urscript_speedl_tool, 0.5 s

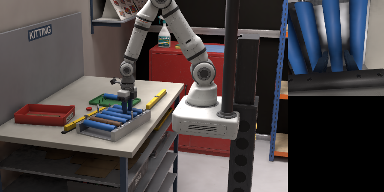R -84 725 2017, -1 100 0, 49 0 87, 38. Base. Camera 780, 0 30 95, 100 0 0

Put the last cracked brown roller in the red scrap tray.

speedl(in_tool([0.000, -0.058, -0.134, 0.00, 0.00, 0.00]), a=5)
rq_move(168)
set_base([0.000, 0.000, 0.000])
